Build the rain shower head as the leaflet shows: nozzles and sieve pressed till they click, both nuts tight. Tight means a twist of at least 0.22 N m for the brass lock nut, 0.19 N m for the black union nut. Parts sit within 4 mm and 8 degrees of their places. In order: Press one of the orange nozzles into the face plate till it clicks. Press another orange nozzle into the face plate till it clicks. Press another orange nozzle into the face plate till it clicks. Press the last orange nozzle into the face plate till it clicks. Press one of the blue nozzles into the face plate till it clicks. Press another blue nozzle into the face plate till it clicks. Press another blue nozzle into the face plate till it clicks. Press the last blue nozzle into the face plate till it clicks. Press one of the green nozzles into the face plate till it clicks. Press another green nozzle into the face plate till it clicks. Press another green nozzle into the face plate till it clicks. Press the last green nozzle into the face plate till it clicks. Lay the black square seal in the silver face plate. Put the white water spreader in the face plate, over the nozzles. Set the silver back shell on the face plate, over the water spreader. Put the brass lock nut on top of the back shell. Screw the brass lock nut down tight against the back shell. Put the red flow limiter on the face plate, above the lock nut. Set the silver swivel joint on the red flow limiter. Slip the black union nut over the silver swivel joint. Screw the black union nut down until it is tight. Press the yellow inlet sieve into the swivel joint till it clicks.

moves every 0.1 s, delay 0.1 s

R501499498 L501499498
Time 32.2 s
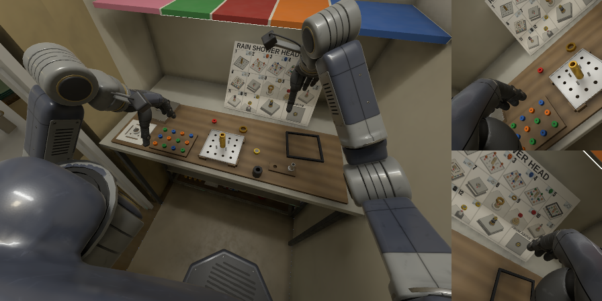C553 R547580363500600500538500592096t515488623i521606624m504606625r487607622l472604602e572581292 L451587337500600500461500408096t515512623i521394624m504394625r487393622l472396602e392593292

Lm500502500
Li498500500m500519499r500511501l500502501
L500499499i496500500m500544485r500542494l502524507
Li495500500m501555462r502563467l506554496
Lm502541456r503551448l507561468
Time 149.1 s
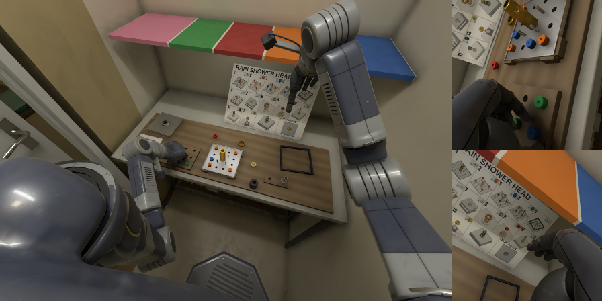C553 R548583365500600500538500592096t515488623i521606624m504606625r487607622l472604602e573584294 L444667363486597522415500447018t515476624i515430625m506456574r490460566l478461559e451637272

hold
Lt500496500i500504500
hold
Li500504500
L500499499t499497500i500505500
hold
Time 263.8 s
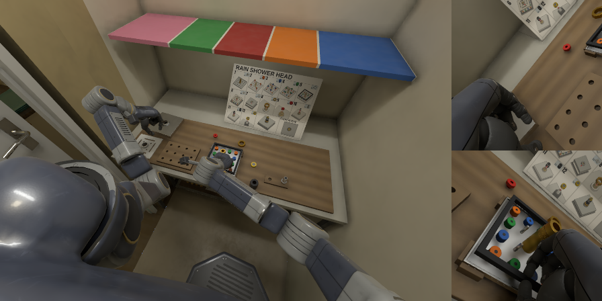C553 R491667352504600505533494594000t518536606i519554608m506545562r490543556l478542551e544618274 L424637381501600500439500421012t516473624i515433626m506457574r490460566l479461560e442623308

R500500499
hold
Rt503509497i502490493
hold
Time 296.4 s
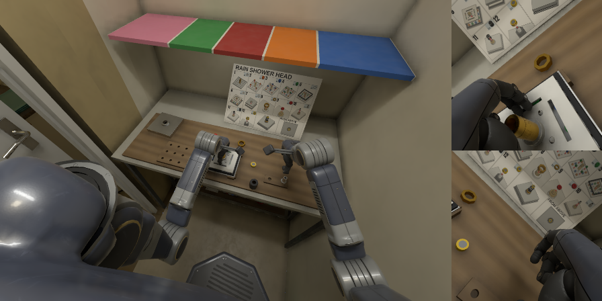C553 R552637341501600500514500599032t516514608i516579609m506544574r490540566l479539560e573624252 L494659363499600498472498404056t515487624i524417625m506415625r490460565l479461559e458634273

L501490500m501504500
L501486499m501504500
L501481499
L500478500
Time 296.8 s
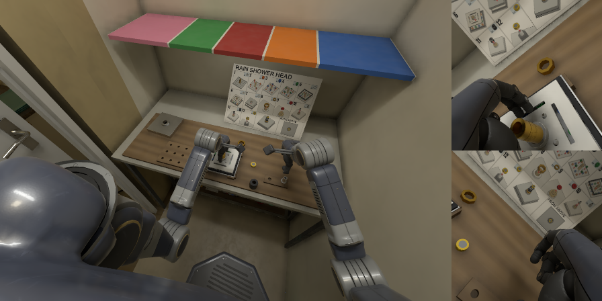C553 R551641344501600500514500599032t516514608i516579609m506544574r490540566l479539560e573628255 L494658367499600498473498404053t515487624i524419625m506419625r490460566l479461559e459637277

L500477500
L499478499
L499481498
L499487498
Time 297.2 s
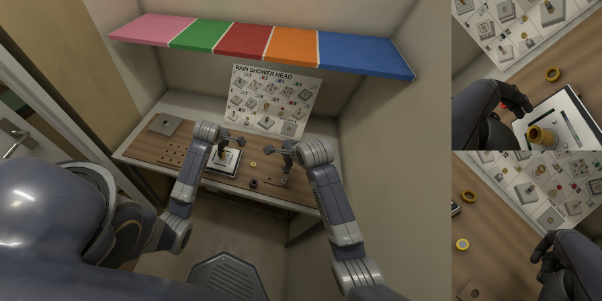C553 R551641345501600500514500599032t516514608i516579609m506544574r490540566l479539560e573628255 L494649367499600498472498404052t515487624i524419625m507420625r490460566l479461559e460636282

hold
L500498499
hold
hold
L500504499t500497500i500504500m500503500
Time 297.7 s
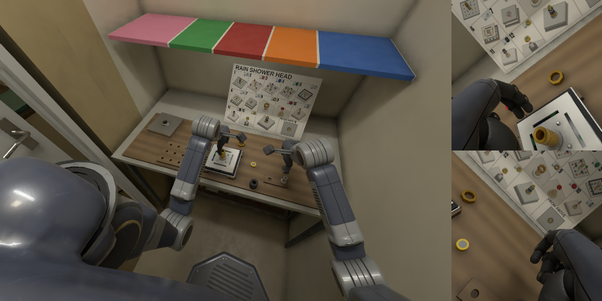C553 R551641344501600500514500599032t516514608i516579609m506544574r490540566l479539560e573628255 L494645367499600498473498404052t515487624i524419625m507420625r490460566l479461559e461635283

L500510499501500500500t500496500i500502500m500502500r500500499
L499516499t500497500i500503500m500502500r500500501
L499520499t500497500m500501500r500500499
L499522498501500499500t501493499i500504500m500504500r500500498l500499498
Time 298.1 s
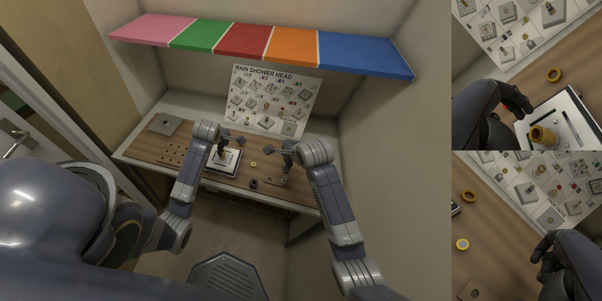C553 R551641344501600500514500599032t516514608i516579609m506544574r490540566l479539560e573628255 L494649367499600499472498404047t515484624i524422625m507422625r490460566l479461559e460636281

L500522498502500499500t500501500i500501500m500501500r500499500l500499500
L500518499t500502500i500499500r500500501l500500501
L500512499
L500506499i500499500
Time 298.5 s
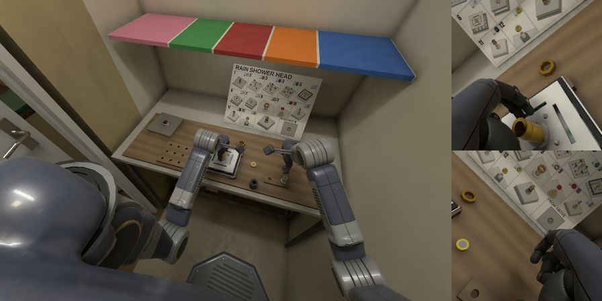C553 R551641344501600500514500599032t516514608i516579609m506544574r490540566l479539560e573628255 L494658366499600500472500404042t515481624i524424625m507424625r490459565l479460559e458637276

hold
hold
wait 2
L500500499
L500502500
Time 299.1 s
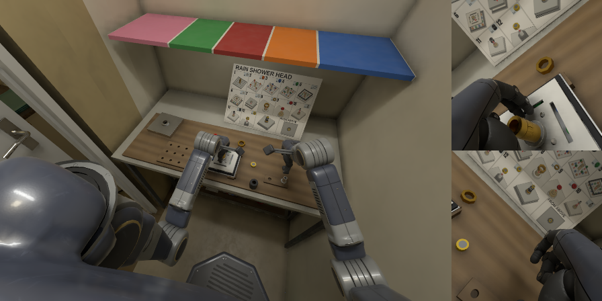C553 R551641345501600500514500599032t516514608i516579609m506544574r490540566l479539560e573628255 L494661367500600500472500404045t515483624i524423625m507423625r490460566l479461560e458637275

L500502500
L499502500
L500502499
hold
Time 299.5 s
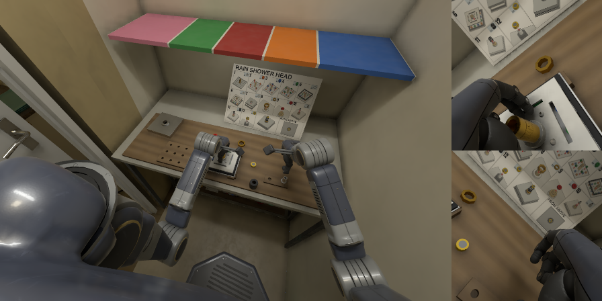C553 R551641345501600500514500599032t516514608i516579609m506544574r490540566l479539560e573628255 L494662367499600500472500404045t515483624i524423625m507423625r490460566l479461560e458637275

L500501499
hold
L499502498
L499503498
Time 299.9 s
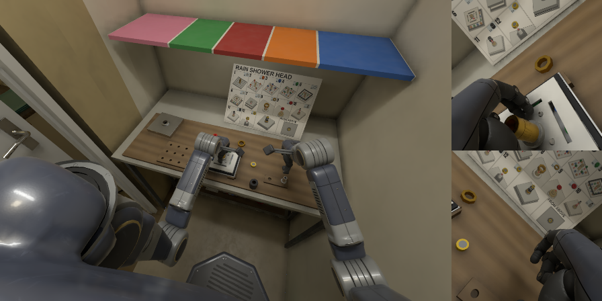C553 R552637341501600500514500599032t516514608i516579609m506544574r490540566l479539560e573624252 L495659364500600500472500404045t515484624i524423625m507423625r490460566l479461560e458634272

L499504498
L499505499
L499506499
L500500500
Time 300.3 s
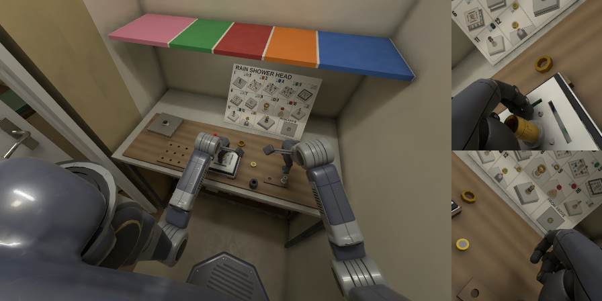C553 R552637341501600500514500599032t516514608i516579609m506544574r490540566l479539560e573624252 L495659364500600500472500404045t515484624i524423625m507423625r490460566l479461560e458634272

L499500499
hold
hold
Li500500501
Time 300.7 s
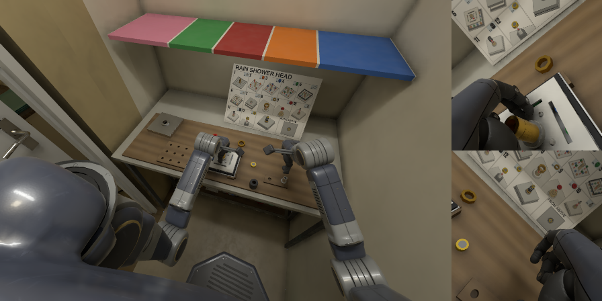C553 R551641345501600500514500599032t516514608i516579609m506544574r490540566l479539560e573628255 L494662367500600500472500404045t515484624i524423625m507423625r490460566l479461560e457637275

hold
L500500499t500501500i500499500m500499500
L500495498t500506500i500493500m500493500
L501487499i500492500
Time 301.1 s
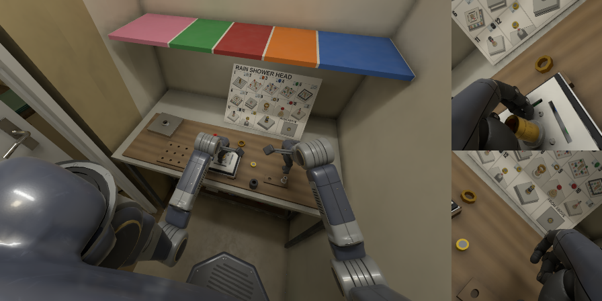C553 R552637341501600500514500599032t516514608i516579609m506544574r490540566l479539560e573624252 L494659364500600500472500404045t515484624i524423626m507423625r490460566l479461560e458634272

L501476500i500495500
L501467499
L497466502500499500500i500501499
L492470506500498500500
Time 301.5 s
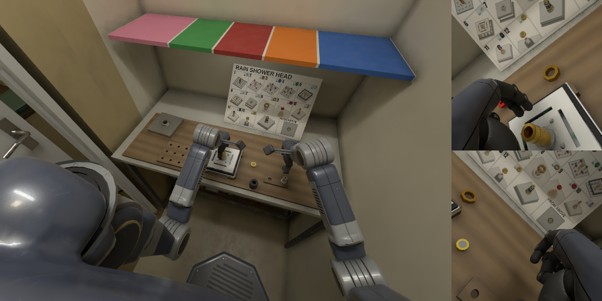C553 R551641344501600500514500599032t516514608i516579609m506544574r490540566l479539560e573628255 L494651367500600501473500404058t515489624i524416626m507416625r490460566l479461560e459636278

L483479512500497500500
L474491518500495500500
L469498521500494499500
L469498521500494499500
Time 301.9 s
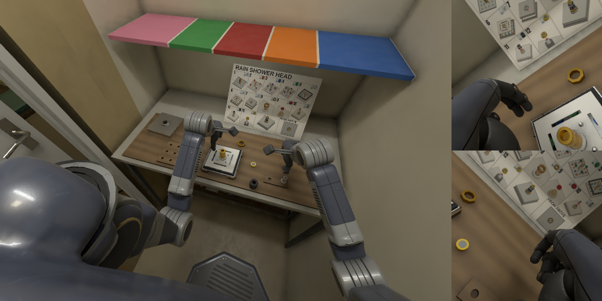C553 R551641345501600500514500599032t516514608i516579609m506544574r490540566l479539560e573628255 L487644372500600500477500403058t515490624i524417625m507416625r490460566l479461560e461635285

L468497520500494500500
L468497519501494500500
L468498520501494500500
L468499521500495500500
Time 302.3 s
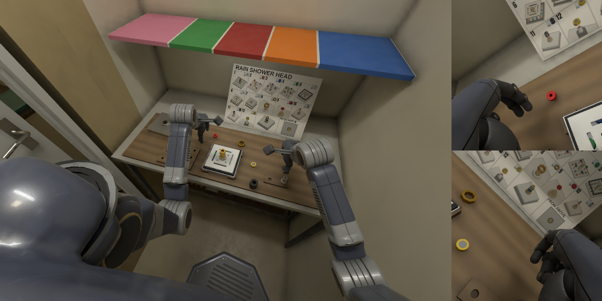C553 R551641344501600500514500599032t516514608i516579609m506544574r490540566l479539560e573628255 L472643383501600500487500401058t515490624i524417625m507416625r490460566l479461560e460633291

L469501523500496500500
L469505524501496500500
L469506524501496501500
L470506523500497501500
